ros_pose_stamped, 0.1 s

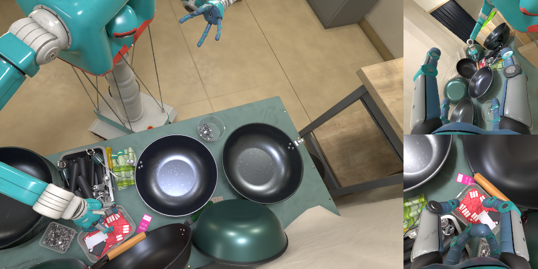R 383 -603 144, 43 3 -90, -38 -90 -21, 61, tips 0 -35 123, 36 0 123, 0 40 123, 17 0 79. L 364 71 372, -10 -99 -7, -99 11 -11, 126, tips 0 73 123, 73 0 123, 0 -73 123, -73 0 123. Camera 576 -544 987, -5 39 -92, 89 43 13
right_pose: {position: {x: 0.3826, y: -0.6034, z: 0.1437}, orientation: {x: -0.952, y: 0.211, z: -0.212, w: 0.061}}
right_gripper: {position: 0.0612}
right_thumb: {thumb_x: 0.0000, thumb_y: -0.0349, thumb_z: 0.1235}
right_index: {index_x: 0.0363, index_y: 0.0000, index_z: 0.1232}
right_middle: {middle_x: 0.0000, middle_y: 0.0397, middle_z: 0.1233}
right_ring: {ring_x: 0.0172, ring_y: 0.0000, ring_z: 0.0793}
left_pose: {position: {x: 0.3636, y: 0.0714, z: 0.3724}, orientation: {x: 0.460, y: -0.568, z: 0.483, w: 0.481}}
left_gripper: {position: 0.1261}
left_thumb: {thumb_x: 0.0000, thumb_y: 0.0727, thumb_z: 0.1231}
left_index: {index_x: 0.0728, index_y: 0.0000, index_z: 0.1231}
left_middle: {middle_x: 0.0000, middle_y: -0.0728, middle_z: 0.1231}
left_ring: {ring_x: -0.0728, ring_y: 0.0000, ring_z: 0.1231}

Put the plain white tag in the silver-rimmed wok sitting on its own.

right_pose: {position: {x: 0.3726, y: -0.6434, z: 0.1314}, orientation: {x: -0.944, y: 0.260, z: -0.205, w: -0.012}}
right_gripper: {position: 0.0610}
right_thumb: {thumb_x: 0.0000, thumb_y: -0.0348, thumb_z: 0.1235}
right_index: {index_x: 0.0360, index_y: 0.0000, index_z: 0.1232}
right_middle: {middle_x: 0.0000, middle_y: 0.0403, middle_z: 0.1235}
right_ring: {ring_x: 0.0172, ring_y: 0.0000, ring_z: 0.0791}
left_pose: {position: {x: 0.3634, y: 0.0713, z: 0.3728}, orientation: {x: 0.460, y: -0.569, z: 0.483, w: 0.481}}
